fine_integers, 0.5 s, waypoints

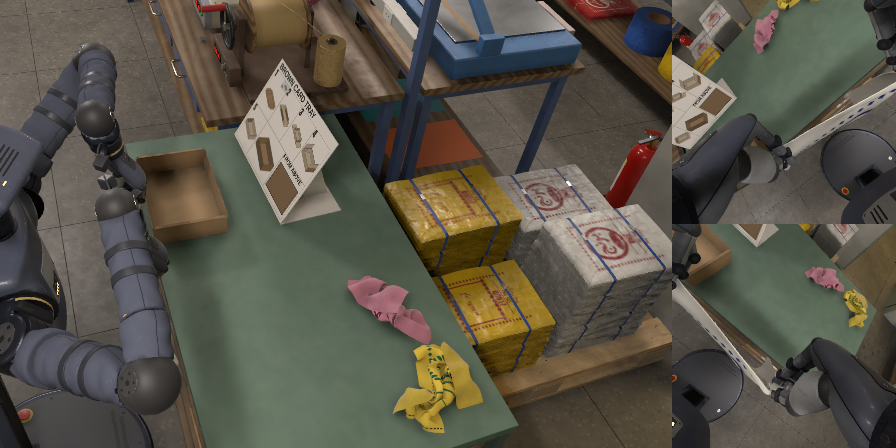R 278 -128 1183, -42 0 -91, 90 11 -42, 0, tips 16 36 124, 23 50 125, 6 49 126, -10 43 56, -22 42 51. L 278 76 1183, -42 1 -91, -90 12 41, 0, tips 12 -52 121, 22 -45 124, 5 -64 124, -10 -43 56, -22 -42 51. Base. Camera 226 -1037 2270, 33 62 -72, 93 -36 11
27777,-12757,118287,-18557,-20799,4090,0,1629,3575,12435,2256,4983,12544,553,4850,12626,-1046,4264,5636,-2181,4156,5131,27777,7615,118331,18481,-20969,-4122,0,1190,-5195,12084,2161,-4548,12391,517,-6389,12414,-1013,-4288,5605,-2181,-4160,5107,0,0,0

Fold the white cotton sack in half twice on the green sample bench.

27964,-12830,118287,-18560,-20838,4025,0,1745,5970,11467,2030,3844,12057,451,3632,11909,-1068,4294,5619,-2111,4075,5186,27888,7592,118409,18499,-20999,-4108,0,1757,-6513,11410,1980,-3731,12011,535,-5742,12149,-1025,-4315,5584,-2142,-4160,5107,0,-2,0
